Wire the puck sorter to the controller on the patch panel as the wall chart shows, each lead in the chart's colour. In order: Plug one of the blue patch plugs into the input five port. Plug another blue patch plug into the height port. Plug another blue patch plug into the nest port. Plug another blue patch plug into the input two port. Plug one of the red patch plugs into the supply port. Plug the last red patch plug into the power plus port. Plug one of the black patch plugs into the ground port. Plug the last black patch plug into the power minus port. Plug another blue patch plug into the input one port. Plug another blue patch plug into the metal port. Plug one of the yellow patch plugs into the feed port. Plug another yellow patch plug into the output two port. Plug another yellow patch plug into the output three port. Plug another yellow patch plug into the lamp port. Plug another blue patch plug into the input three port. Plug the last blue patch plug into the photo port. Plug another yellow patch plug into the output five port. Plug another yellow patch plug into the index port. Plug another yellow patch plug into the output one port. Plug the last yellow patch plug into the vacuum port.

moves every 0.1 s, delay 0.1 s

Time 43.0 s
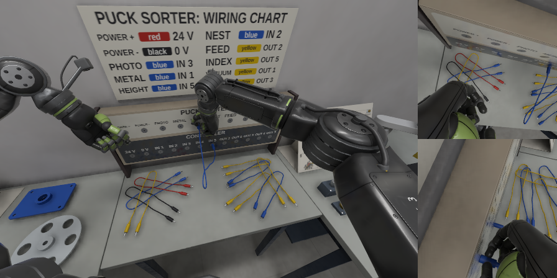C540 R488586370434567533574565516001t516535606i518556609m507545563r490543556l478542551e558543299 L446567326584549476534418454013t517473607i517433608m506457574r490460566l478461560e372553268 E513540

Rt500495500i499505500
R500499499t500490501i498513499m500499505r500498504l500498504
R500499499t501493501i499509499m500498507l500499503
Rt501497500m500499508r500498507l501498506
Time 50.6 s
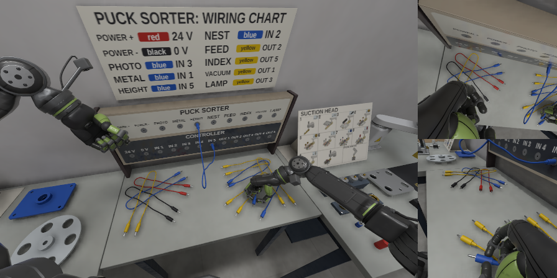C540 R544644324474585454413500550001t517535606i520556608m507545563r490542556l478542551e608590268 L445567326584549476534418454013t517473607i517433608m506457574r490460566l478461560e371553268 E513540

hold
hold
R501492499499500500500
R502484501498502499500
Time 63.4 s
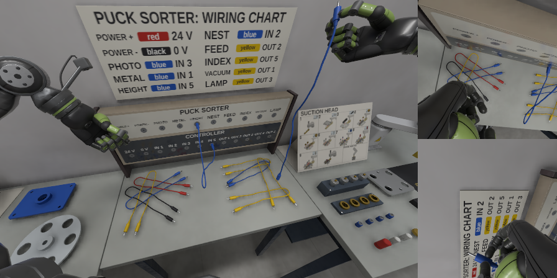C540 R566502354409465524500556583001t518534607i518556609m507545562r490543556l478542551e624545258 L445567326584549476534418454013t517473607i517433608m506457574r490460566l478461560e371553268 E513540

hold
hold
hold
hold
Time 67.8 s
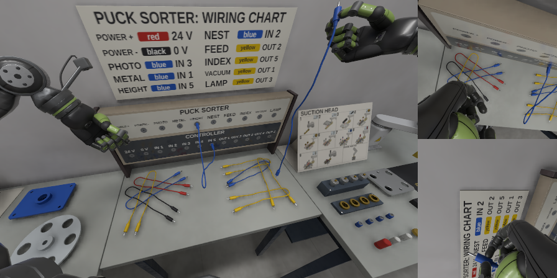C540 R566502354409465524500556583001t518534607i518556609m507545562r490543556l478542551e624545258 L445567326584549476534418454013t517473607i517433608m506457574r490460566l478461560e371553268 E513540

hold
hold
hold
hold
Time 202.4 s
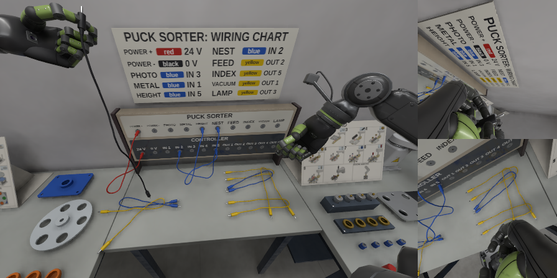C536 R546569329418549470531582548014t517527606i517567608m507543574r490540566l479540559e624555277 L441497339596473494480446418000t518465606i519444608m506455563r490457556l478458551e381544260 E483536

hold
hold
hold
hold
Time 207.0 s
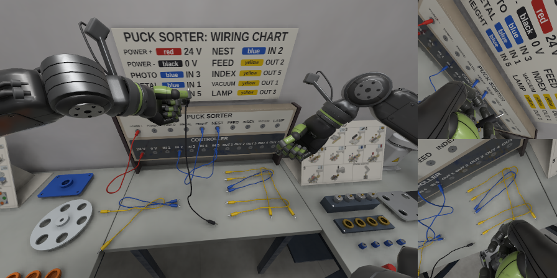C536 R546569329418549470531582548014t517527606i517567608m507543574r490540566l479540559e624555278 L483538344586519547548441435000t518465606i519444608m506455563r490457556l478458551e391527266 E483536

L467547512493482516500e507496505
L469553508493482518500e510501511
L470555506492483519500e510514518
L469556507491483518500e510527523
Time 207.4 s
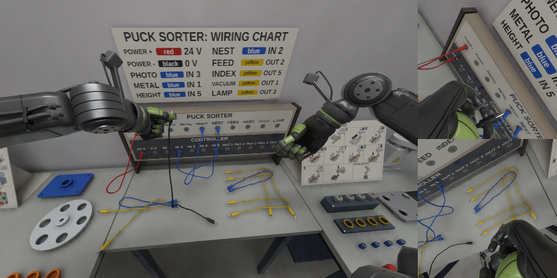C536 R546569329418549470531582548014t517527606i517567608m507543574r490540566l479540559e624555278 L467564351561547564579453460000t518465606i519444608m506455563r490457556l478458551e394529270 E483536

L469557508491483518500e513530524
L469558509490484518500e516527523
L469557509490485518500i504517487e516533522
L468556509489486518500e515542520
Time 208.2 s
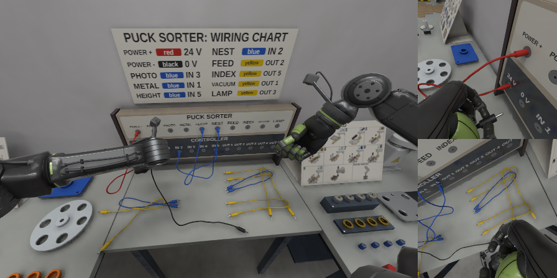C536 R546569329418549470531582548014t517527606i517567608m507543574r490540566l479540559e624555277 L439613360502583556600495504000t518465606i519444608m506455563r490457556l478458551e407556286 E483536

L487522525496496506500e525514512
L493513527e523510510
L497505524
L499502517
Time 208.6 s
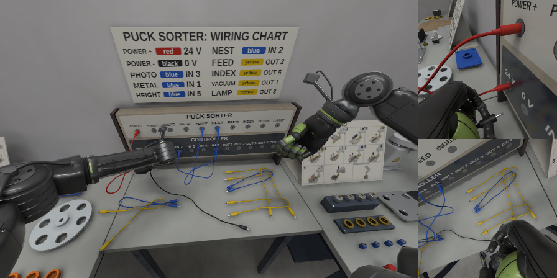C536 R546569329418549470531582548014t517527606i517567608m507543574r490540566l479540559e624555277 L434620371495585553600501508000t518465606i519444608m506455563r490457556l478458551e416561290 E483536

L499500509
hold
hold
hold
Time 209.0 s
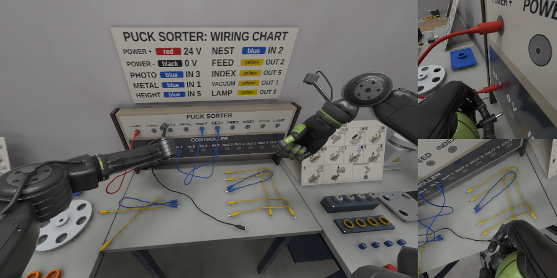C536 R546569329418549470531582548014t517527606i517567608m507543574r490540566l479540559e624555277 L434621373495585553600500508000t518465606i519444608m506455563r490457556l478458551e418561291 E483536

hold
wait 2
L500498500
hold
hold
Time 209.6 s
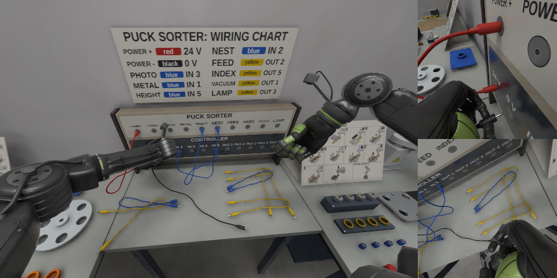C536 R546569329418549470531582548014t517527606i517567608m507543574r490540566l479540559e624555277 L435621374496585553600500508000t518465606i519444608m506455563r490457556l478458551e418561291 E483536

hold
L500499500
L502499502
L502499504
L500499504
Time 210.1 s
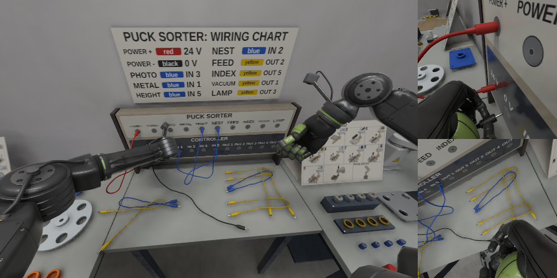C536 R546569329418549470531582548014t517527606i517567608m507543574r490540566l479540559e624555277 L435621375496585553600500508000t518465606i519444608m506455563r490457556l478458551e420562291 E483536

L499499504
L499498504
L499496503
L500493502500501500500t501485492
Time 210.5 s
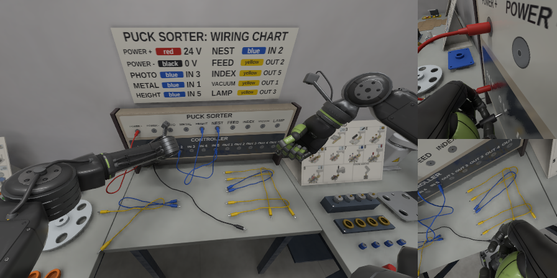C536 R546569329418549470531582548014t517527606i517567608m507543574r490540566l479540559e624555278 L435621377495585553600500508000t518464606i519444608m506455563r490457556l478458551e422562292 E483536

L500492503
L500493504501502500500
L500494503
hold
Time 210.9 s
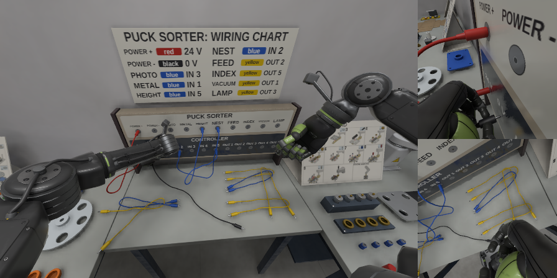C536 R546569329418549470531582548014t517527606i517567608m507543574r490540566l479540559e624555278 L435619378496585553600500507000t517465606i518444608m506455563r490457556l478458551e422562292 E483536

hold
hold
hold
hold
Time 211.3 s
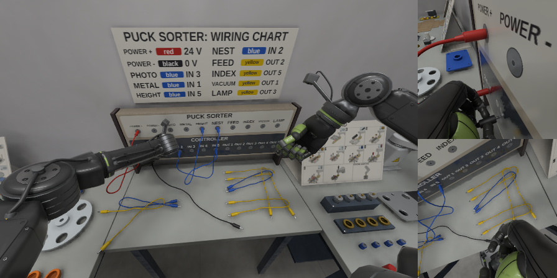C536 R546569329418549470531582548014t517527606i517567608m507543574r490540566l479540559e624555277 L435619378496585553600500507000t517465606i518444608m506455563r490457556l478458551e422561292 E483536

L501496504500499500500
L501495507
L501494510
L500495510
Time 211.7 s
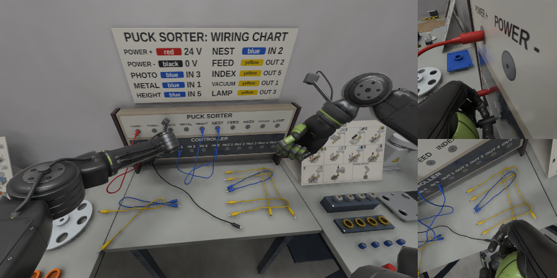C536 R546569329418549470531582549014t517527606i517567608m507543574r490540566l479540559e624555278 L435618380495585552600500508000t516465606i518443608m506455563r490457556l478458551e424562293 E483536

L499497509
L499498507
L500498507
L501498507t506485493i504518486
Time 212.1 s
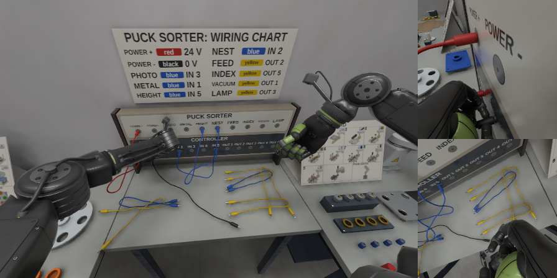C536 R546569330418549470531582549014t517527606i517567608m507543574r490540566l479540559e624555279 L434618382495585552600500508001t514465606i518443608m506455563r490457556l478458551e426563294 E483536

L501497508t505484490i504517488
L500496509
L500497507
L500498505
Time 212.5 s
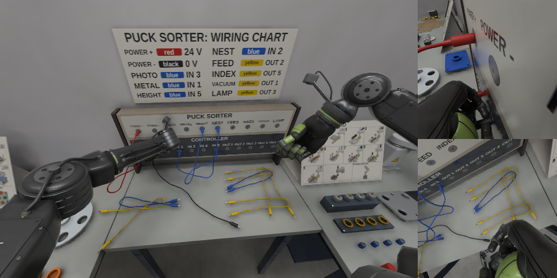C536 R546569330418549470531582549014t517527606i517567608m507543574r490540566l479540559e624555279 L435618383495585552600500508001t514465606i518443608m506455563r490457556l478458551e427563294 E483536

L500498501
L501498497
L501498497
L501498497
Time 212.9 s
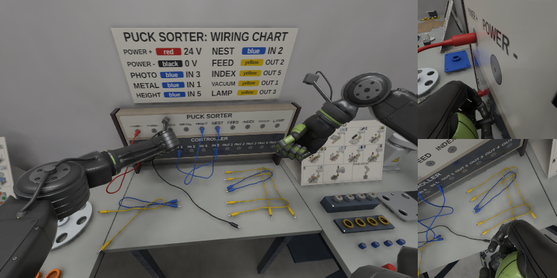C536 R546569329418549470531582548014t517527606i517567608m507543574r490540566l479540559e624555277 L435618381495585553600501508001t515465605i518443609m506455563r490457556l478458551e425562293 E483536

hold
hold
L501498497
hold
L501498498
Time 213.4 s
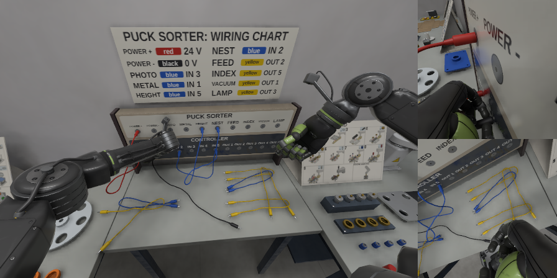C536 R546569329418549470531582548014t517527606i517567608m507543574r490540566l479540559e624555277 L435618381496585553600500508001t516465606i518443609m506455563r490457556l478458551e424562292 E483536

L501497499t503487493i503514491
Lt501496498i501505498
Lt500501500i500499500
Lt500504502i500497500
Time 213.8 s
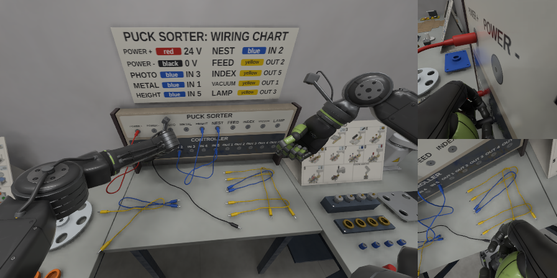C536 R546569329418549470531582548014t517527606i517567608m507543574r490540566l479540559e624555277 L435618381496585553600500508002t516465606i518442609m506455563r490457556l478458551e425562293 E483536

L500499499t500506501i499495499
Lt501509502i499489499m500501505r500500503l500502504
Lt501506500i499491498m500502507r500501504l500501503
Lt501503499i499495499m500501508r500502507l501502506
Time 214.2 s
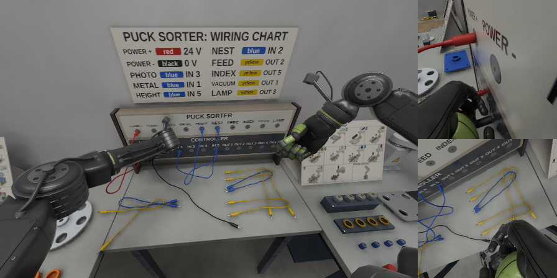C536 R546569329418549470531582548014t517527606i517567608m507543574r490540566l479540559e624555277 L435618381496585553600500507014t517473607i517432608m506457568r490458559l478459554e425562293 E483536

Lm500500506r500501504l500500503
L499496496m500500505r499499503l500500503
L499493494t500502500i500499500r500500502l500500502
L500488489r500500502e492490498
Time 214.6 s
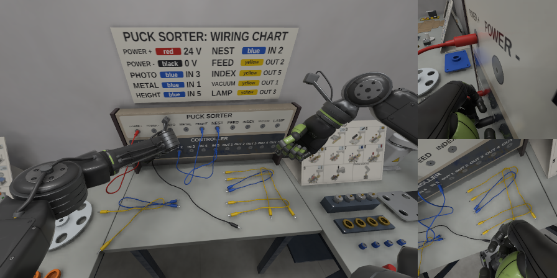C536 R546569329418549470531582548014t517527606i517567608m507543574r490540566l479540559e624555277 L435617380496585553600500508015t517474606i517432607m506457574r490458563l478460557e423561292 E483536

L501484482t500503500i500498500e486484496
L501478474500501500500r500501501l501500501
L502471467500503499500r500501501
L503463465500507499500i500499500
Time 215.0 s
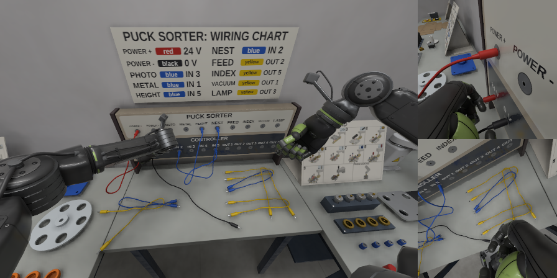C536 R546569329418549470531582548014t517527606i517567608m507543574r490540566l479540559e624555277 L436608370497585553600500505018t517476606i517430607m506457574r490459565l479460559e414554289 E483536

L505455465500512500500r500500501l500501501
L507449466500517500500r500500501e469467478
L508445467499520500500i500501500e469467474
L510444468499522500500e473469473
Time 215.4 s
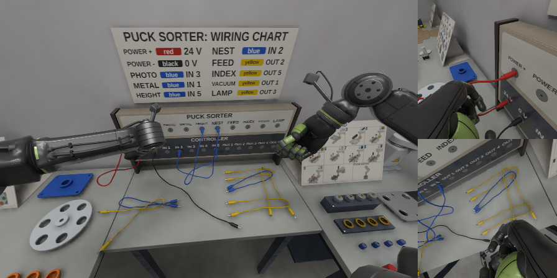C536 R546569329418549470531582548014t517527606i517567608m507543574r490540566l479540559e624555277 L439588356509585553599500483019t517476606i517429607m506457574r490460566l479461560e400541280 E483536

L513449470500523500500e476475473
L523460474500524500500t500499500e484482480
L534475478499526500500e493490489
L546493482499527500500e500498499
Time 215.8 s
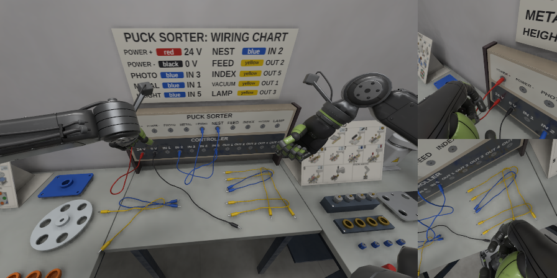C536 R546569329418549470531582548014t517527606i517567608m507543574r490540566l479540559e624555278 L450571345526585546586500450018t517476606i517430607m506457574r490460566l478461560e394533272 E483536

L554507484500528500500e507505508
L560513485500528499500t500498500i500503500m500500499r500500499l500500499e511507513
L561513485500528499500t500500501i499500500m500500501r500501500l501500500e516508516
L561512485500528500500t500498500i500502500m500500499r500500499l500500499e517509517
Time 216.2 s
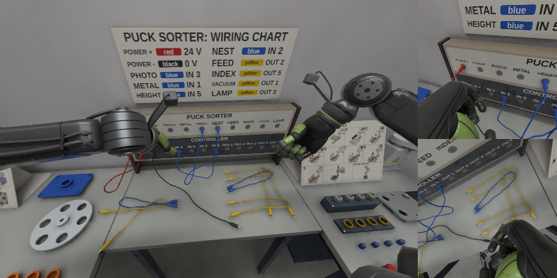C536 R546569329418549470531582548014t517527606i517567608m507543574r490540566l479540559e624555278 L475576339542585531559500419016t517475606i517432607m506457574r490460566l479461559e398535276 E483536

L560512485500528500500t500501500m500500501r500500501l501500500e520510518
L557515486500528499500t500499500i500501500e519513517
L552519487500527499500e519515516
L543529487500525499500
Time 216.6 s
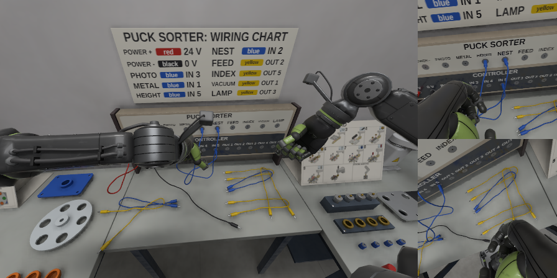C536 R546569329418549470531582548014t517527606i517567608m507543574r490540566l479540559e624555278 L500583332551585511522500402015t517474606i517432608m506457574r490460566l479461559e406540284 E483536

L532538487501523499500i500501500
L520550487501520499500i500500501
L511557486500518499500i500501500e501538504
L506562485500518500500i500500499e500537501
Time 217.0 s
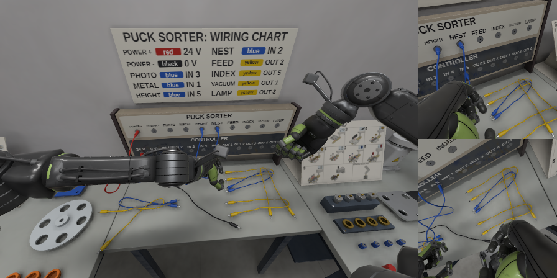C536 R545570329418549470531582548014t517527606i517567608m507543574r490540566l479540559e624555278 L511603326552585495491500400014t517474606i517433608m506457574r490460566l479461559e408554287 E483536

L505563485500517500500i500500499e501536500
L505563485500516500500e502536499
L505557486500515499500i500500501e505531499
L506548488500512499500e509526500
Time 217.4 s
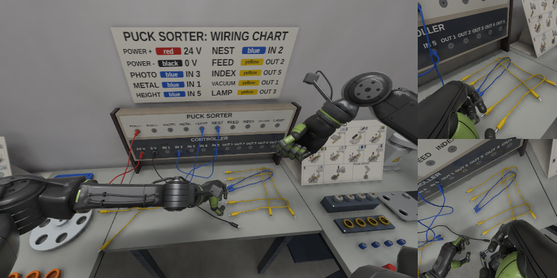C536 R546569329418549470531582548014t517527606i517567608m507543574r490540566l479540559e624555278 L514629320550585482467500406014t517474606i517432607m506457574r490460566l479461559e410568287 E483536

L506539490500508500500e510524500
L506525493501504500500e508517500
L504514495
L502505497500500500500
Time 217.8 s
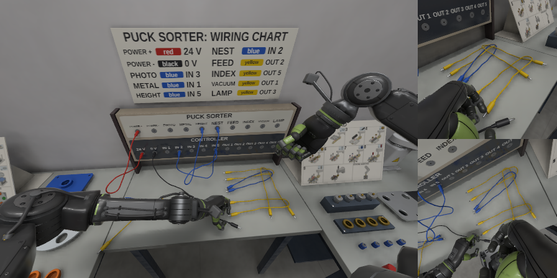C536 R546569329418549470531582548014t517527606i517567608m507543574r490540566l479540559e624555278 L516642317548585479459500409014t517474606i517433608m506457574r490460566l479461559e413576286 E483536

hold
hold
L503504498
L508510496501501500500
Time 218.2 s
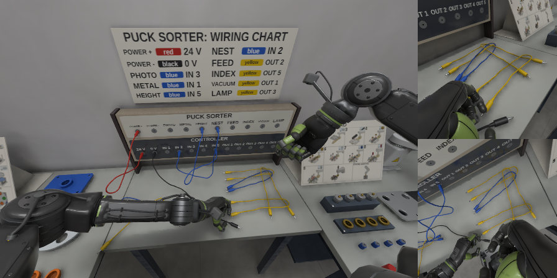C536 R546569329418549470531582548014t517527606i517567608m507543574r490540566l479540559e624555278 L517643317548585478459500409014t517474606i517433608m506457574r490460566l479461559e414577287 E483536

L512514495
L512515495501502499500
L508514496
L503512498
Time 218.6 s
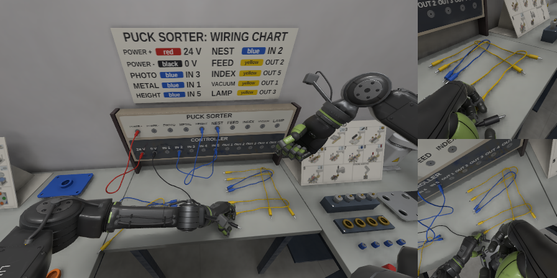C536 R546569329418549470531582548014t517527606i517567608m507543574r490540566l479540559e624555278 L522650315548585478457501410014t517474606i517433608m506457574r490460566l479461559e417584286 E483536

L501508497
L500504496499500501500
L499502497
hold
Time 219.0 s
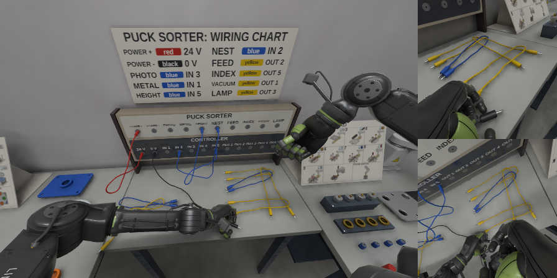C536 R546569329418549470531582548014t517527606i517567608m507543574r490540566l479540559e624555278 L522652315548585477457500410014t517474606i517433608m506457574r490460566l479461559e419585286 E483536

hold
Lt500495500i500505500
hold
Li500505500
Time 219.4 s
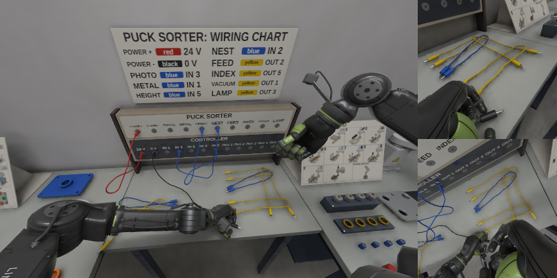C536 R546569329418549470531582548014t517527606i517567608m507543574r490540566l479540559e624555278 L522652315548585477457500410010t517471607i518436608m506457574r490460566l479461559e419585286 E483536

Li501505500
Lt500499500i501505500
L500498498t500502500i501505500
L500495498t500504500i500505500
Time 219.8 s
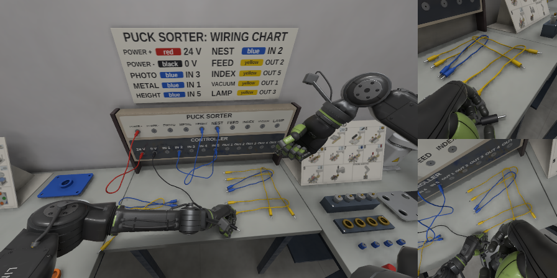C536 R546569329418549470531582548014t517527606i517567608m507543574r490540566l479540559e624555278 L522652314547585477457500410005t517469606i519441608m506457574r490460566l479461559e419585286 E483536

L499491499i500505500
L498487499t500502500i500505500
L499483499i501506499
L500484499i501505499
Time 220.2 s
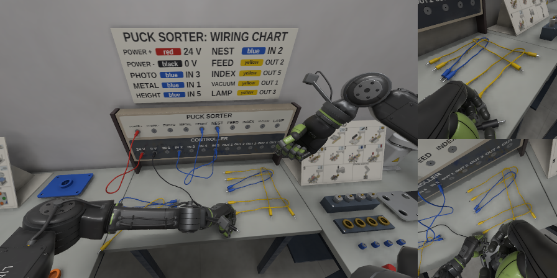C536 R546569329418549470531582548014t517527606i517567608m507543574r490540566l479540559e624555278 L522648314547585477457500410006t517472606i519447608m506457574r490460566l479461559e417582287 E483536

L500491498i500501499
Lt501492497i501505496m500500498r500500498l500500499
Lt500495500i499500500m500499500r500500499l499500500
Lt500496500i500500501r499500500
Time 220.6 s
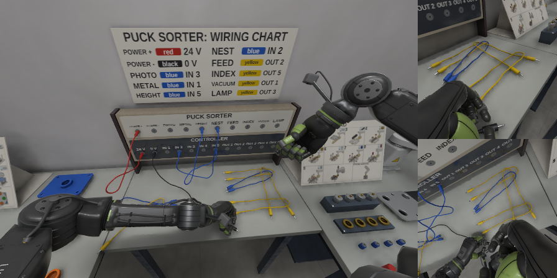C536 R546569329418549470531582548014t517527606i517567608m507543574r490540566l479540559e624555278 L522646314548585477457500410000t518467605i520451606m506457573r490460565l479461559e417581287 E483536

Lt500497501m500500501r500500501l500500501
L500502499t500496501
L500508499t500496500e502505499
L499513499t500495500e504508499
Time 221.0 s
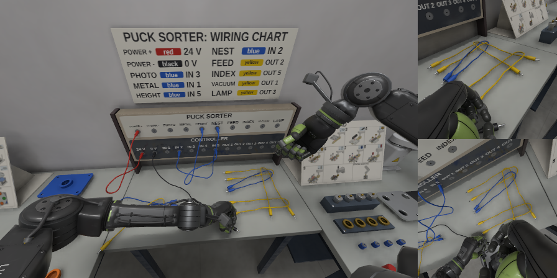C536 R546569329418549470531582548014t517527606i517567608m507543574r490540566l479540559e624555278 L522647314547585477457500410000t518464607i519449608m506457574r490460566l479461560e417582287 E483536

L499514499t500495500e504509498
L500511499t500509500i498485500e503508498
Lt499514500i498483500e503505499
Lt498519502i497479500
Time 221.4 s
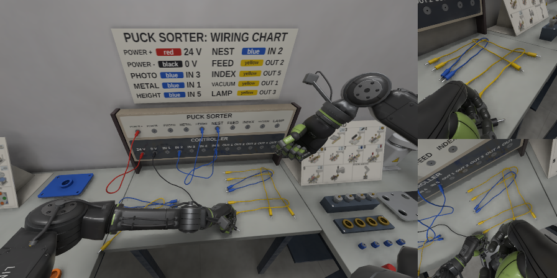C536 R546569329418549470531582548014t517527606i517567608m507543574r490540566l479540559e624555278 L522651315548585477457500410003t519465603i518438608m506457574r490460566l479461560e419584287 E483536

Lt497517503i499490500
Lt499505501i499498500
Lt500498500
Li500502500
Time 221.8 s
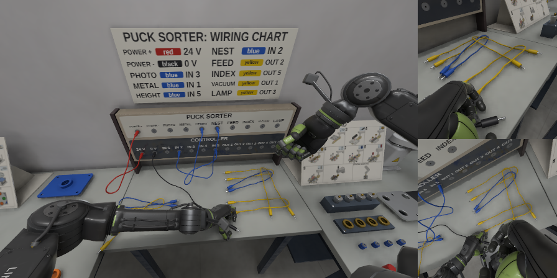C536 R546569329418549470531582548014t517527606i517567608m507543574r490540566l479540559e624555278 L522652314547585477457500410020t517478606i517430608m506457574r490460566l479461560e418585286 E483536

hold
hold
L499499499
L499496499
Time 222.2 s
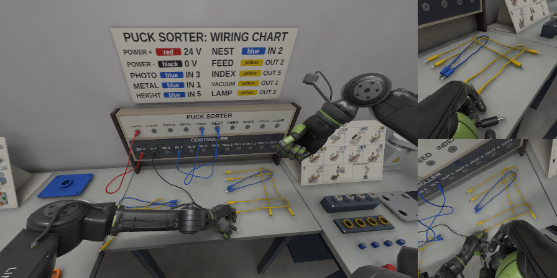C536 R546569329418549470531582548014t517527606i517567608m507543574r490540566l479540559e624555278 L522652314548585477457500410017t517476606i517431608m506457574r490460566l479461560e418585286 E483536

L499491498
L496485501t500501500i500501500
L491480507t500496499i501506498m500500498r500500498l500500498
L489480510t500500499i500502500m500499500r499500500l501500500e493476505
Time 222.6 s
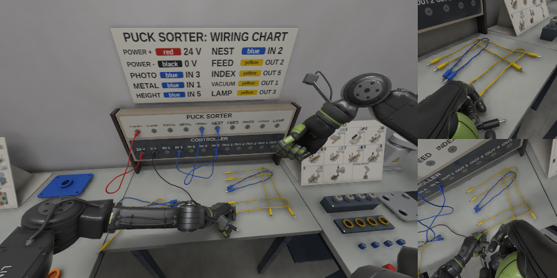C536 R546569329418549470531582548014t517527606i517567608m507543574r490540566l479540559e624555278 L520647316548585477457500410016t517475606i517432607m506457574r490460566l479461559e416581287 E483536

L490484509t500493498i501507497m500500498r500500498l500500498e496478505
L493489505t500499500i500501500m500500501r500500501l500500501e498485503
Lt501494499i501506498m500500498r500499498l500499499e501493502
Lt500502501i499496502m500500502r500500501l500500501
